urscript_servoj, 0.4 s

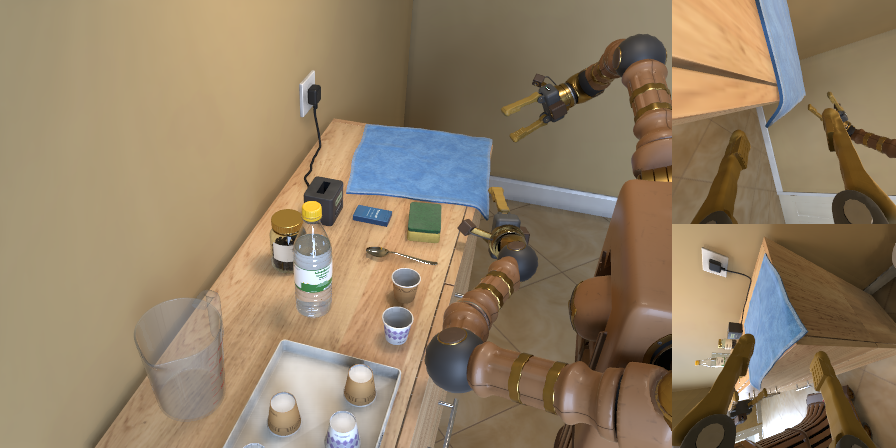R joints 156 59 -63 67 61 -87 -44, 328 -678 48, 78 45 -44, -36 -25 -90, 70. L joints 71 -12 81 93 -4 36 -13, 326 -344 -1, 30 -93 -21, 3 -21 98, 90. Torso joints 210. Camera 297 794 789, 25 -76 -60, -95 -32 0
servoj([2.7156, 1.0264, -1.0953, 1.1614, 1.0638, -1.5124, -0.7689]) # right
rq_move(76) # right
servoj([1.2465, -0.2146, 1.4120, 1.6253, -0.0683, 0.6286, -0.2210]) # left
rq_move(26) # left
set_torso([0.210])

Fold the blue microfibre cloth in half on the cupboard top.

servoj([2.6542, 1.1118, -1.0621, 1.1363, 1.1884, -1.5234, -0.7311]) # right
servoj([1.2485, -0.2614, 1.4143, 1.5489, -0.0598, 0.5986, -0.2201]) # left
